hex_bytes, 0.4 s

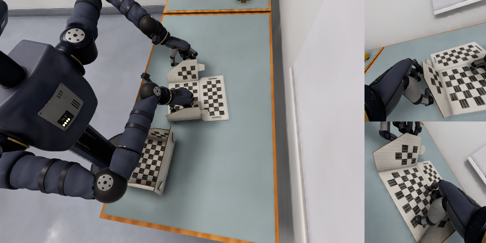R -101 748 474, 0 100 0, 87 0 49, 47, tips 14 5 123, 16 91 124, 6 43 74, -10 41 66, -21 39 60. L -85 704 659, 9 94 -33, -98 2 -19, 29, tips 17 -16 107, 16 -77 108, 6 -44 74, -10 -40 66, -21 -39 60. Camera 764, -12 88 47, 99 14 0

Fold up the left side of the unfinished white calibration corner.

7FF8008007FB80280F85A8008008007FB7EF806800800800800800800800800800AC18768386B37F6A1BB077F4805804800800800800800800800800800800800800
